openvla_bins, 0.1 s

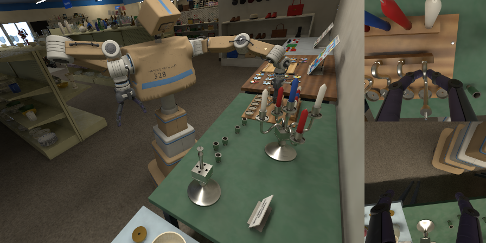R -243 -23 858, 12 84 53, 69 -45 56, 126, tips 0 -74 146, 0 74 147. L 582 -129 1102, 12 85 52, -56 49 -67, 5, tips 0 10 145, 0 -12 146. Base. Camera 637, -12 -84 -53

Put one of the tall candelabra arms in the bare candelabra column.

128 128 128 128 128 128 255 128 128 128 128 128 128 128 126 127 129 129 127 0 128 128 128 128 128 128 128 128 128
